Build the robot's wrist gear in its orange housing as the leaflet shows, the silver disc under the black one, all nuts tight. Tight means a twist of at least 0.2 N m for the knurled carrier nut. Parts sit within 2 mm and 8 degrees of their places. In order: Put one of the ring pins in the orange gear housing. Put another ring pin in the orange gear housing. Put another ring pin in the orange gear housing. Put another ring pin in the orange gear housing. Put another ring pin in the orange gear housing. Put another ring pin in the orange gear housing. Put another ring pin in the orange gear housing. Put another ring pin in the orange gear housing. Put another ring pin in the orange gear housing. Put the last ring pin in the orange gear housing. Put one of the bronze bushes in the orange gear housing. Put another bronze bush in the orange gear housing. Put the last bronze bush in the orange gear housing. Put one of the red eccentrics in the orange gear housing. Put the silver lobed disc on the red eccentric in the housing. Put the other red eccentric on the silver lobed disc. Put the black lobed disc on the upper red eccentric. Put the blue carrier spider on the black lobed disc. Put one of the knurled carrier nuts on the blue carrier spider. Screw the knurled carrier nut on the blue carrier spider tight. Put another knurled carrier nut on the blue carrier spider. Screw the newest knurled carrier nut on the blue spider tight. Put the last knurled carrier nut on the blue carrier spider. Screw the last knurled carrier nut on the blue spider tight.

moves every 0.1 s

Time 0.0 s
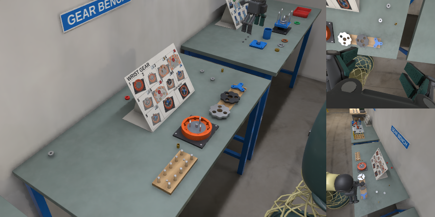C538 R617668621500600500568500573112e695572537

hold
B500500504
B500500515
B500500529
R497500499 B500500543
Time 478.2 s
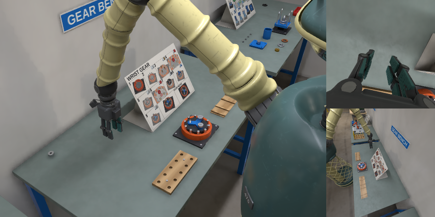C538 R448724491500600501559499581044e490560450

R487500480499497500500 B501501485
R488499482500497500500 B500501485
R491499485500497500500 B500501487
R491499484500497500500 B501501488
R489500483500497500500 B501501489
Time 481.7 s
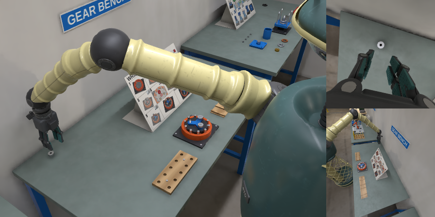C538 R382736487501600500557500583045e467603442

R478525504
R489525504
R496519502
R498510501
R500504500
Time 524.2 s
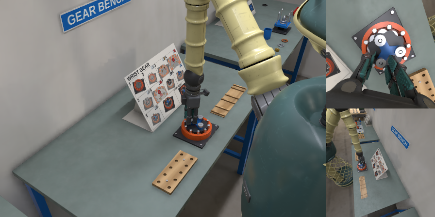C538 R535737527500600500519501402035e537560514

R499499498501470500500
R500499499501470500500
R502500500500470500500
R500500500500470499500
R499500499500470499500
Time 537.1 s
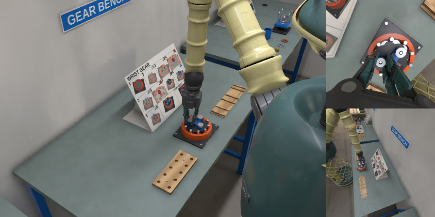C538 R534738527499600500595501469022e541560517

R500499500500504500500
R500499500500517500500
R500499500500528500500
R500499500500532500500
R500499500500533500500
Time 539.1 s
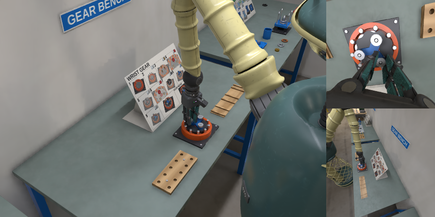C538 R534738527500600501409501458022e522562504

R501499500500539500500
R501499500500539500500
R500499499500539500500
R500499499500538500500
R500499499500526500500
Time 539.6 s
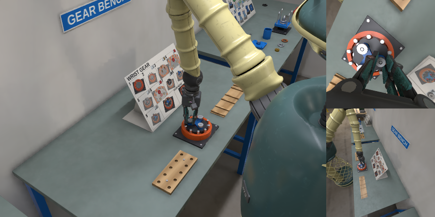C538 R534738526501600500404501527022e515564500

hold
hold
R500499499500500500514
R500499499500500500513
hold
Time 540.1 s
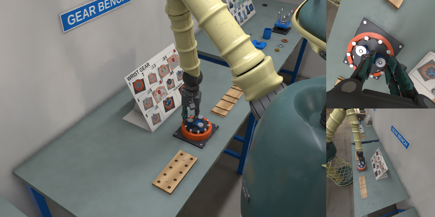C538 R534738526501600500405501531035e514564499

R501500500
hold
hold
hold
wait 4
R500499499500495500500
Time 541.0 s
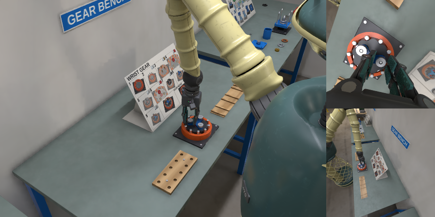C538 R534738527501600500405501531035e514564499

R500499499500483500500
R500500500500474500500
R500500500500470500500
R500500499500470500500
R500499499500469500500
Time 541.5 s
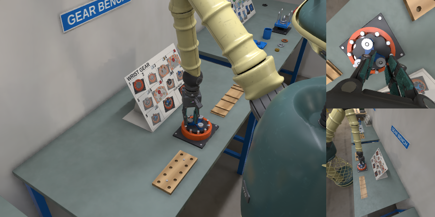C538 R534738527501600500401501486035e519563503

R500499499500469500500
R501500499501470500500
R500500500500470500500
R501500500500469500500
R499499499500469500500
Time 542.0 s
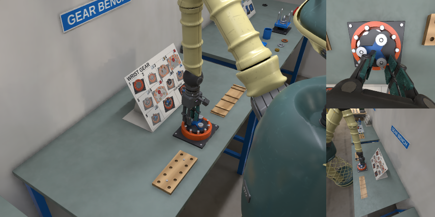C538 R535738527501600501425501433035e533560512

R501499499500470500500
R501499500501470499500
R500500499500470500500
R500500499500470500500
R500500499500470500500
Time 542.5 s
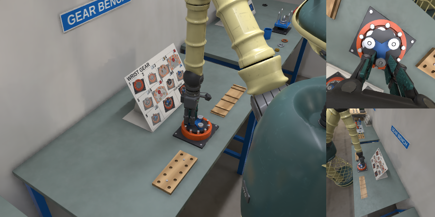C538 R535738527500600501474501403035e539560516

R500499499500470500500
R500499499500470500500
R500500500500470500500
R500500500500470500500
R500499500500470500500
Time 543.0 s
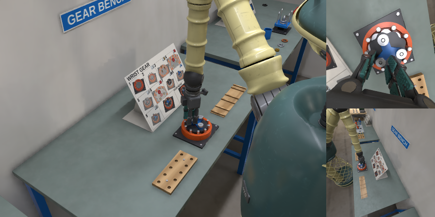C538 R534738527499600501532501405035e541560517

R500499499500470500500
R500500499501470500500
R500500500501470500500
R500500500500470499500
R500499499500470499500
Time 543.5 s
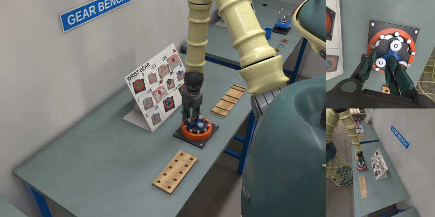C538 R534738527499600501579501438035e541560517

R500499499500470500500
R500499499500474500500
R501500500500486500500
R500500499
hold
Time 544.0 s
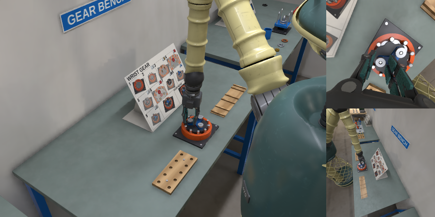C538 R534738527499600501595501470035e541560517

hold
R500499500
hold
hold
R500500500500500500465
hold
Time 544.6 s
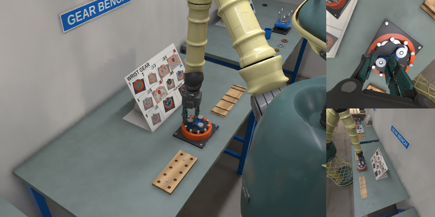C538 R534738527499600501595501469029e541560517

hold
hold
hold
hold
hold
R500499499
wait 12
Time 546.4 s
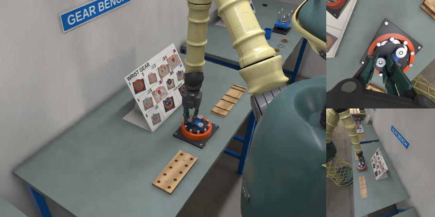C538 R534738527499600501595501469022e541560517

R500499499500505500500
R500499499500518500500
R500499499500529500500
R500499499500532500500
R500499500500533500500
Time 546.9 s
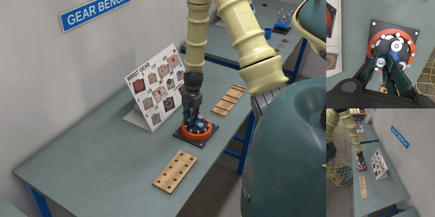C538 R534738527500600501574501433022e540560516

R500499500500533500500
R500499500500533500500
R500499500500533500500
R500499500500532501500
R500499499500532501500
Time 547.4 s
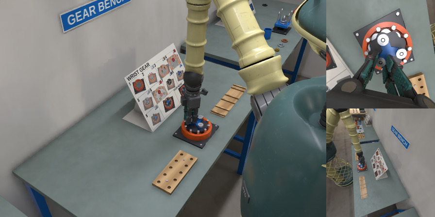C538 R534738527500600501520501402022e540560516

R500499499500532500500
R500499499500532500500
R500499499500533500500
R500499499500533500500
R500499499500532500500
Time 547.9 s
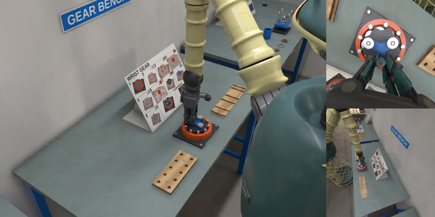C538 R534738527500600501459501409022e537560515

R500499499500534500500
R500499499500538500500
R500499499500539500500
R500499499500538500500
R500499499500539500500
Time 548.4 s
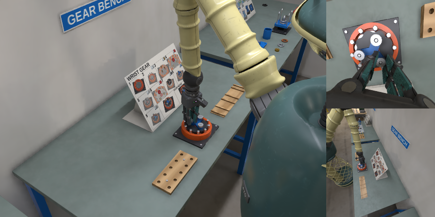C538 R534738527500600500409500459022e524562506

R500499499500540500500
R500499499500539500500
R500499499500539500500
R500499499500537500500
R500499499500524500500
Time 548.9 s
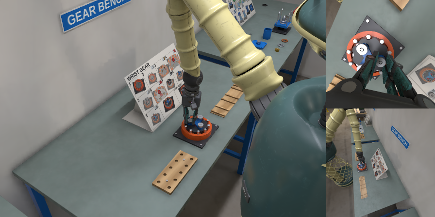C538 R534738526500600500404500528022e515564500

R500499499500509500500
hold
hold
R500499499500500500514
R500499499500500500513
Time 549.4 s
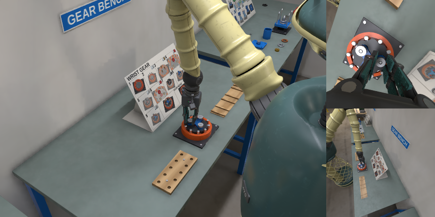C538 R534738526500600500405500532034e514564499

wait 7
R500500500
hold
hold
hold
hold
R500500499500494500500
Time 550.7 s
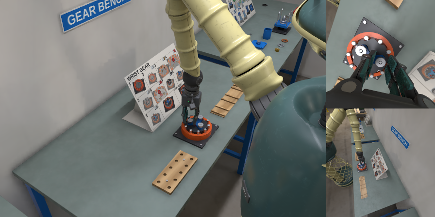C538 R534738526500600500405500531035e514564499

R500500499500482500500
R501499500500473500500
R501499500500470500500
R500500499500470500500
R500500499500470500500
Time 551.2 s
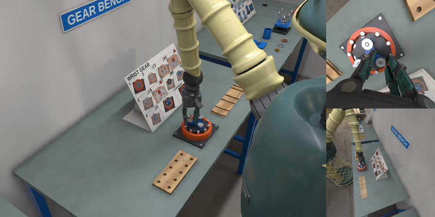C538 R534738526500600500401500485035e519563503

R500499500500469500500
R500499500501470500500
R500500499501470500500
R501500499500469500500
R501499500500469500500
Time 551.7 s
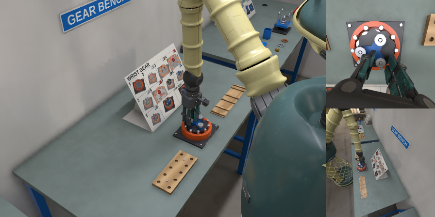C538 R535738527500600501426501433035e530561510

R499499499500470500500
R500500499500470500500
R500500500500470499500
R500500500500470499500
R499499499500470500500
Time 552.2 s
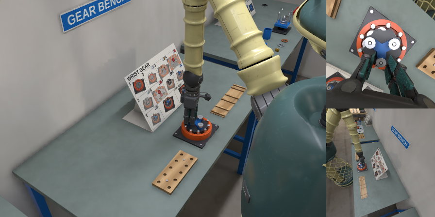C538 R534738527501600501475501403035e536560514

R501499499500470500500
R502500499500470500500
R500500499500470500500
R500499500500470500500
R500499500500469500500
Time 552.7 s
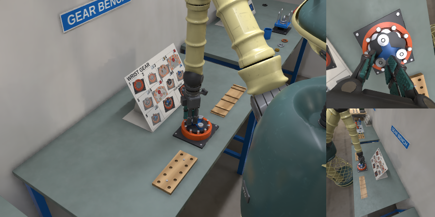C538 R534738527500600501532501405035e539560516

R501500500500470500500
R501500500500470500500
R500499499500470500500
R499499499501470500500
R500499499501470500500
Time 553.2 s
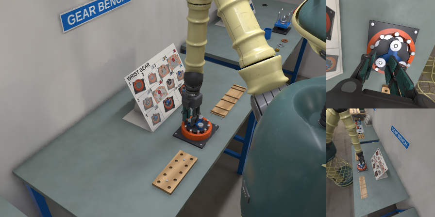C538 R534738527499600501579501439035e541560517

R500500499500470500500
R500500500500476500500
R500500500500488500500
hold
hold
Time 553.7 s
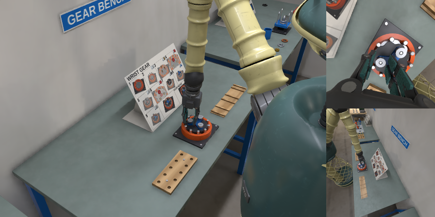C538 R534738527499600501595501468035e541560517

R500499499500500500500
hold
hold
hold
R500500500500500500465
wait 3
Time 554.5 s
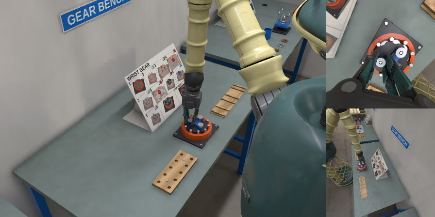C538 R534738527499600501595501469022e541560517

hold
hold
hold
R500499499
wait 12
R500499499500506500500
R500499499500519500500
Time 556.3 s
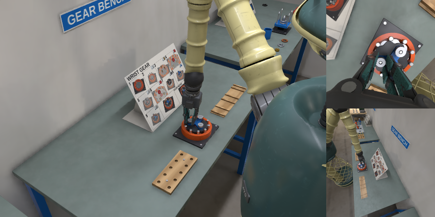C538 R534738527499600501592501462022e541560517

R500499499500529500500
R500499499500533500500
R500499499500533500500
R500499499500533500500
R500499500500533500500
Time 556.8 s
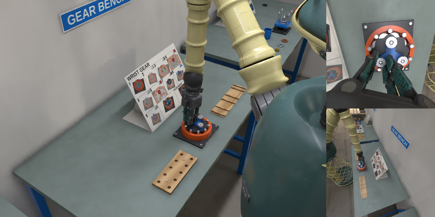C538 R534738527500600501553501415022e540560516

R500499500500532500500
R500499499500532500500
R500499499500533500500
R500499500500533500500
R500499500500532500500
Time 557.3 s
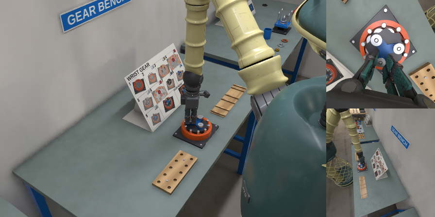C538 R534738527500600501493501400022e538560515

R500499499500532500500
R500499499500532500500
R500499499500533501500
R500499499500535501500
R501499500500537500500
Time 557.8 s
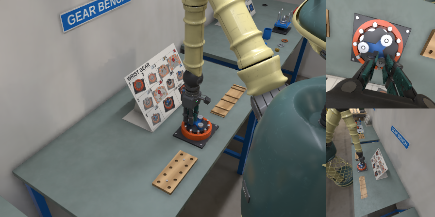C538 R534738527500600501434500424022e535560513

R500499499500539500500
R499499499500539500500
R499499498500539500500
R500499499500539500500
R501499499500539500500
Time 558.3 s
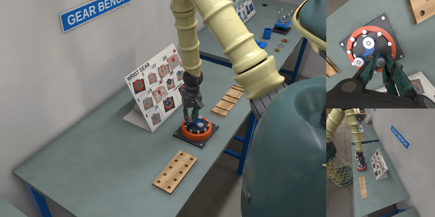C538 R534738526500600500401500489022e520563503

R501499499500539500500
R501499499500537500500
R501499499500522500500
R501499499500507500500
hold
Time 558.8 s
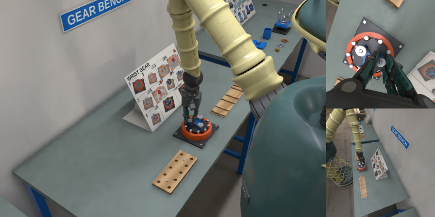C538 R534738526500600500405500531022e516564501

hold
R501499499500500500515
R501499499500500500513
hold
hold
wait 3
